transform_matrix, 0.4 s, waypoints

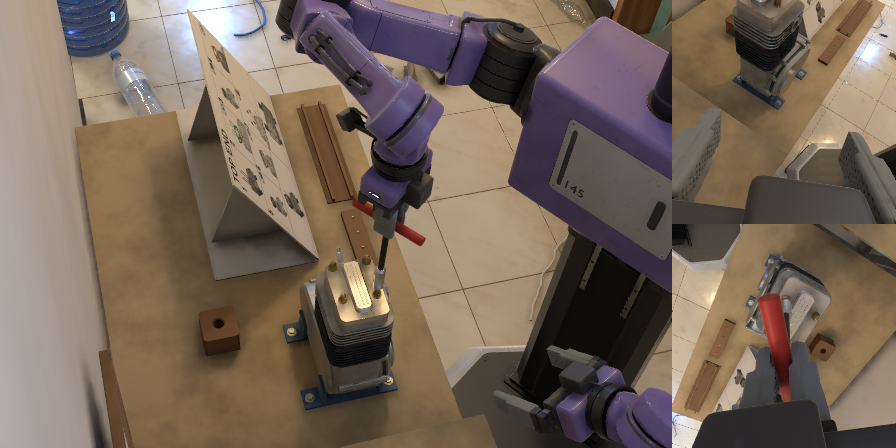R 389 -196 467, -1 0 -100, 100 10 -1, 13. L 395 63 365, -10 -80 -59, -99 13 0, 94. Base. Camera 1100 269 1592, -47 -37 -80, -66 75 5
right matrix: -0.096 0.995 -0.007 0.389 0.995 0.096 -0.003 -0.196 -0.002 -0.007 -1.000 0.467; gripper: 0.013
left matrix: -0.078 -0.992 -0.103 0.395 -0.585 0.129 -0.800 0.063 0.807 -0.002 -0.590 0.365; gripper: 0.094
base: 0.000 0.000 0.000

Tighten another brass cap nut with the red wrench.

right matrix: -0.165 0.986 0.000 0.389 0.986 0.165 0.003 -0.201 0.003 0.001 -1.000 0.471; gripper: 0.011
left matrix: -0.078 -0.992 -0.104 0.395 -0.585 0.129 -0.801 0.063 0.807 -0.002 -0.590 0.365
